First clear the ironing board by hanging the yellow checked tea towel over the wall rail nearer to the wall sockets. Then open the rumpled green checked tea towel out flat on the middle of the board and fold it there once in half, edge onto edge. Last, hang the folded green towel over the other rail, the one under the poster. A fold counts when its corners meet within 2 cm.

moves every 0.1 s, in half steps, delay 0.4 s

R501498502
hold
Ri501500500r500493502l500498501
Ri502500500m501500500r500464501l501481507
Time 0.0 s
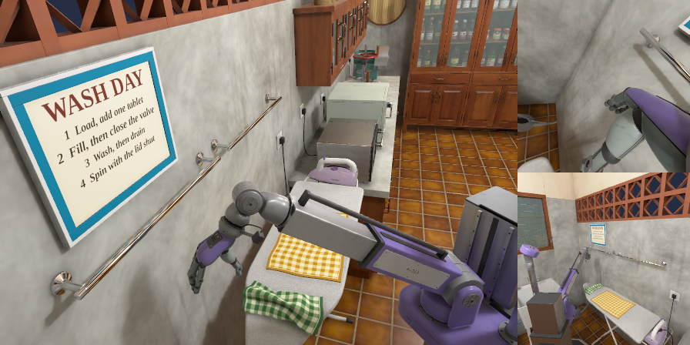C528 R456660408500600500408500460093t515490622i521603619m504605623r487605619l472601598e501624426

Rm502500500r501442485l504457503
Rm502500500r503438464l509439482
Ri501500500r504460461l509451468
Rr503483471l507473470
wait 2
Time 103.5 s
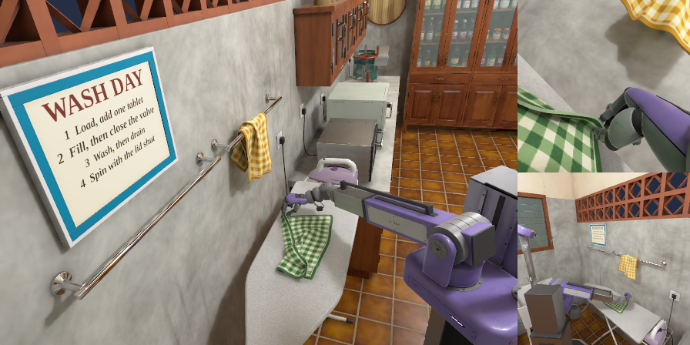C528 R507741585445584503416445505000t515538623i524552620m506549624r492530574l483531565e569708564

Rr500499496
Rr500499496l500500498
Rr500500496l500501498
hold
Rr500500497
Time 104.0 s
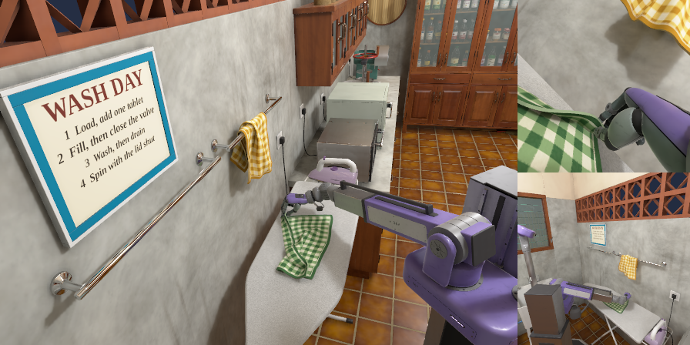C528 R507741585445584503416445505000t515538623i524552620m506549624r492528568l483530559e569708564

Rr500500497
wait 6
R511482501499502496500
R522464505499506493500
R533450509499508490500
R540444511499510490500
R549446509498512488500
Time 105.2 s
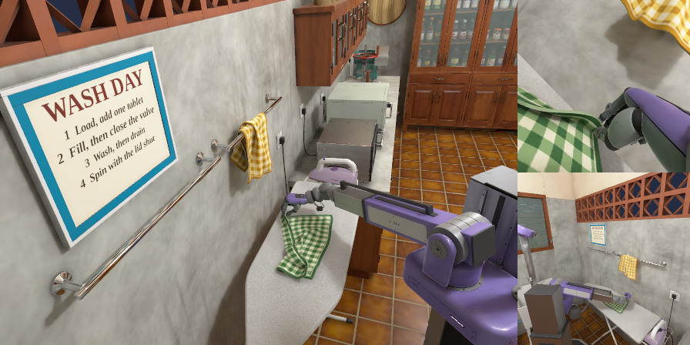C528 R507741585446584503416446506000t515538623i524552620m506549624r492528564l483531556e569706564

R556454505499512490500
R564462501499512490500
R568472500498514491500
R570482499498514494500
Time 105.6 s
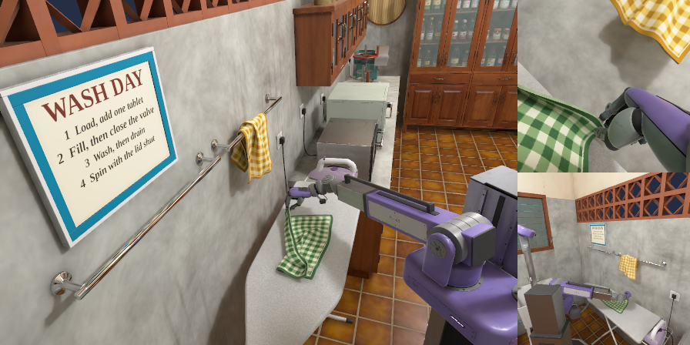C528 R515731587452587506413451511000t515538623i524552620m506549624r492528564l483531556e575695562

R570494496500514497500
R569506495502512499500
R565516493501512502500i493478488
R560524494501512504500
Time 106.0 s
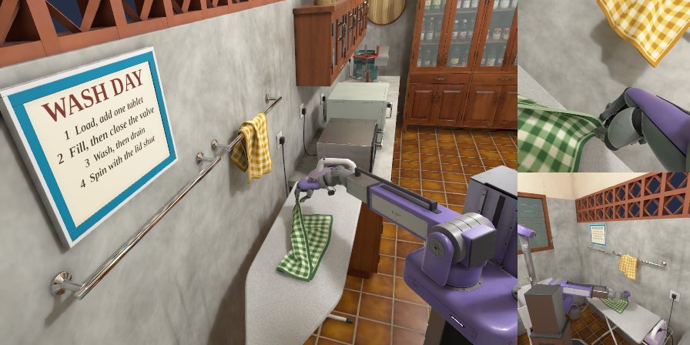C528 R528724588458590509412457520000t515538623i524552620m506550624r492528564l483531556e585687558

R555528493501510504500
R546532493501510504500
R539534493504508505500
R532536491504506505500
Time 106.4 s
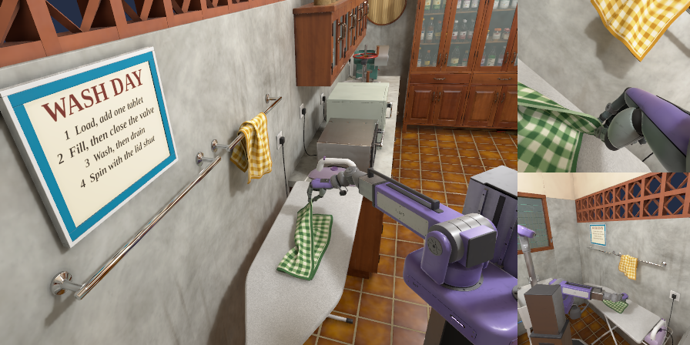C528 R542726588458590513414456528000t515538623i524552620m506550624r492528564l483531556e597690552

R528536492501506504500
R523536494500506503500
R519534495501504502500
R515532496
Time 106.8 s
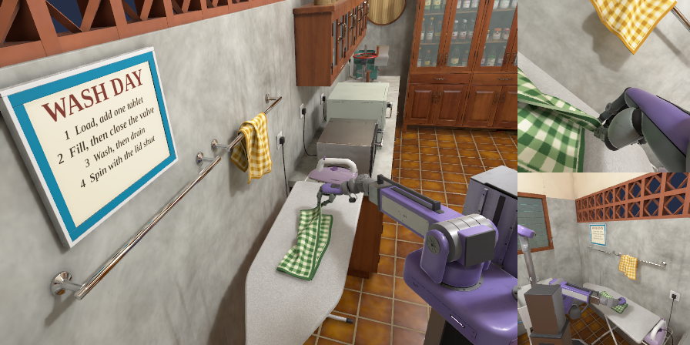C528 R552733587456588517418452532000t515538623i524552620m506550624r492528564l483531556e604698548

R509530495
R503516497
R500506497
hold
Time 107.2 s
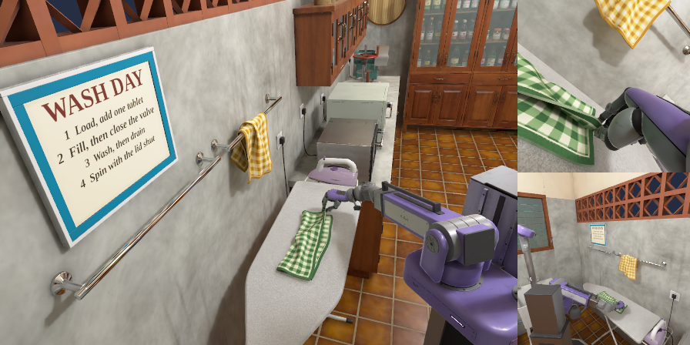C528 R556741586454587520421450535000t515538623i524552620m506550624r492528564l483531556e608704546

hold
hold
hold
R496496501t508547467i493479489m496475482
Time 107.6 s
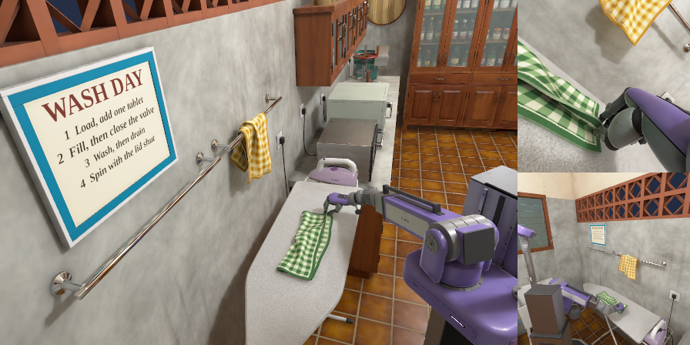C528 R557744585454587520420450535000t515538623i524552620m506550624r492528564l483531556e608706546

R493492501t505532482i497492497m498490492r499501502l500500502
R491492502t501497499i502520504m500520501r499501506l500499507
Rt499466501i502534503m501538501r499502512l499501514
R502494499t499457499i502541500m498539499
R507492496i498529498m497528498r500502506
R512494495i497513498m498513498r500501503
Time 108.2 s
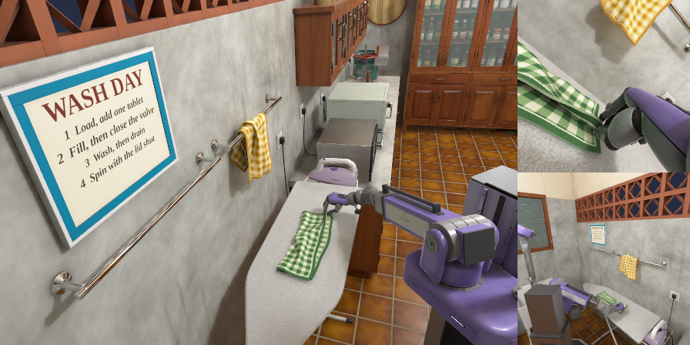C528 R556743586454587519420450535000t516539623i524553621m509551624r492529565l483531557e607705546

R512496495t502484497i498503499m499505499
R512496495t501486497
R512496495t502487497i500499500
R512496495t502489498
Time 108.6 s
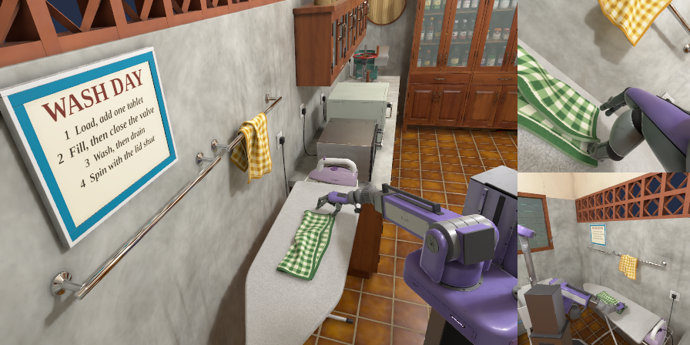C528 R557742586454587520420450535070t516508623i525594622m507592623r492531577l482532570e608704546

R512494495t500491498
R512494495t498494499
R512494495t497497499
R512494495t497500500
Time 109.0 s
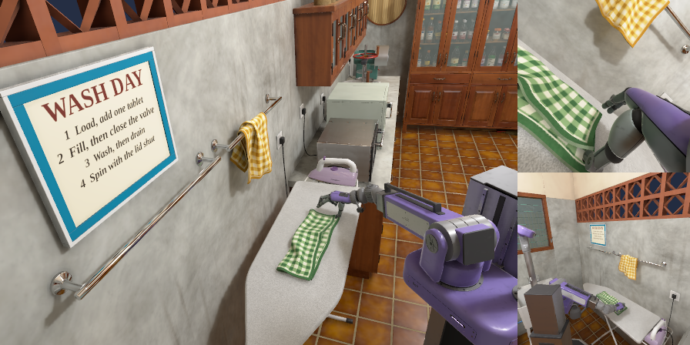C528 R559741585454587520420450535081t518498620i524595621m506595623r492531578l482532570e610704545

R510492497t498501500
R507484499499494496500t499505502
R507474502497488490500t499506502
R507462502494482484500
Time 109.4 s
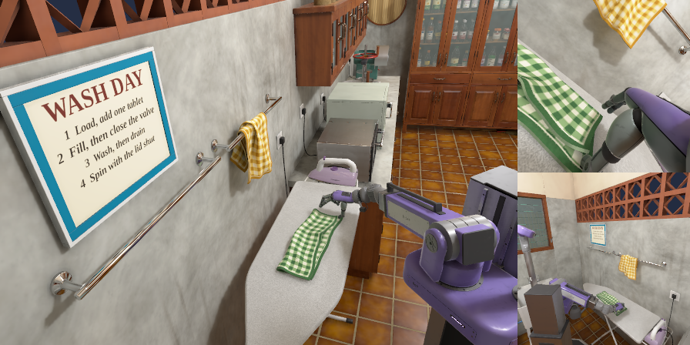C528 R562740584454587520420450535086t517493619i523595622m506595623r492531578l482532570e612703544

R508452504495476481500t500503501
R509448505495474478500
R509450505495474478500
R508456504495478481500
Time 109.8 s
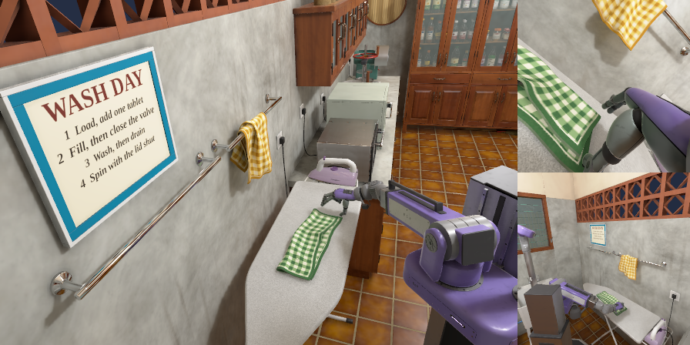C528 R564736584457589516416455531081t515498621i524595622m506595623r492531578l482532570e613697548

R504466502496484485500
R503480500498490491500
hold
hold
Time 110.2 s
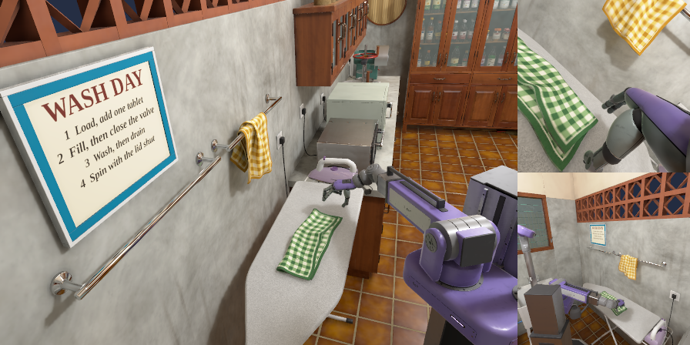C528 R567727585469595506406469516079t515500622i524595622m506595623r492531578l482532570e612683557

hold
hold
hold
R496500498
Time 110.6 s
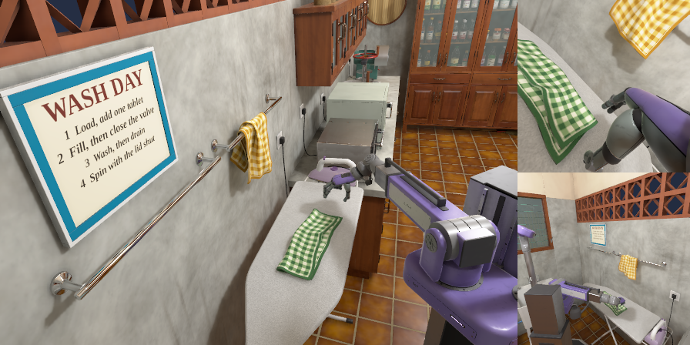C528 R567723585474597503404474511079t515500622i524595622m506595623r492531578l482532570e611680560

hold
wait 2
R488506495498504491500
R477516491496508480500
R464524488494510471500
